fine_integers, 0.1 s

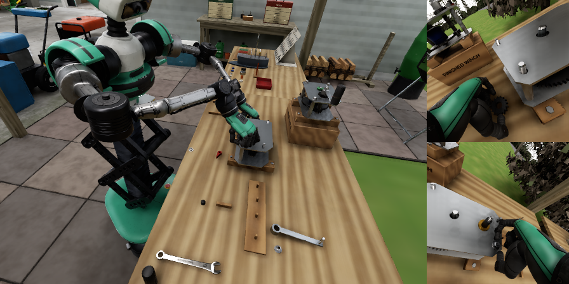R 575 -81 961, 0 0 -100, 99 -13 0, 8, tips 8 31 107, 28 63 109, 6 44 70, -10 42 63, -22 40 57. L 552 167 859, 3 -20 -98, -99 -17 0, 30, tips 16 -15 108, 16 -79 108, 6 -43 75, -10 -40 66, -21 -39 60. Base. Camera 662 -687 1447, -24 74 -62, 93 35 5
57481,-8130,96141,23632,20675,4,802,766,3067,10672,2815,6313,10874,635,4425,7050,-964,4197,6289,-2184,4030,5652,55222,16657,85881,22956,-19316,2358,3047,1584,-1546,10776,1611,-7850,10791,635,-4336,7460,-978,-4026,6648,-2122,-3908,6016,0,0,0

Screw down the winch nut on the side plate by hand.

57482,-8126,96156,23633,20672,8,126,806,3622,10620,2835,5719,10720,633,4425,7016,-963,4196,6255,-2169,4032,5628,55217,16663,85886,22957,-19317,2360,3064,1588,-1524,10782,1605,-7864,10795,633,-4338,7470,-987,-4004,6608,-2072,-3936,5981,12,-2,0
